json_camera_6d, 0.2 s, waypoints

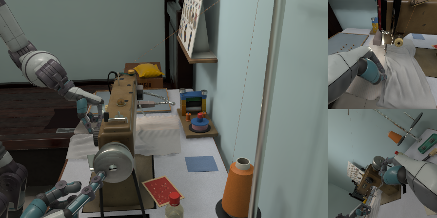R -211 163 651, 0 -48 88, 100 -3 -1, 0, tips 44 96 117, 46 141 147, 7 50 81. L -252 73 1129, 18 98 -7, -88 13 -46, 0, tips 23 -46 153, 25 -67 154, 9 -54 91. Base. Camera 547, -2 -91 -41
{"right": {"position": [-0.211, 0.163, 0.651], "rotation": [-0.032, -0.879, -0.475, 0.999, -0.029, -0.015], "gripper": 0.000, "thumb": [0.044, 0.096, 0.117], "index": [0.046, 0.141, 0.147], "middle": [0.007, 0.050, 0.081]}, "left": {"position": [-0.252, 0.073, 1.129], "rotation": [0.440, -0.144, -0.886, -0.879, 0.130, -0.458], "gripper": 0.000, "thumb": [0.023, -0.046, 0.153], "index": [0.025, -0.067, 0.154], "middle": [0.009, -0.054, 0.091]}, "base": [0.000, 0.000, 0.000]}

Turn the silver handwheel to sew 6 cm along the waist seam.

{"right": {"position": [-0.175, 0.168, 0.668], "rotation": [-0.015, -0.890, -0.455, 0.998, -0.042, 0.049], "gripper": 0.001, "thumb": [0.044, 0.095, 0.117], "index": [0.038, 0.124, 0.154], "middle": [0.007, 0.050, 0.081]}, "left": {"position": [-0.252, 0.076, 1.132], "rotation": [0.443, -0.141, -0.885, -0.879, 0.128, -0.460], "gripper": 0.000, "thumb": [0.021, -0.046, 0.153], "index": [0.024, -0.070, 0.155], "middle": [0.009, -0.054, 0.091]}, "base": [0.000, 0.000, -0.001]}
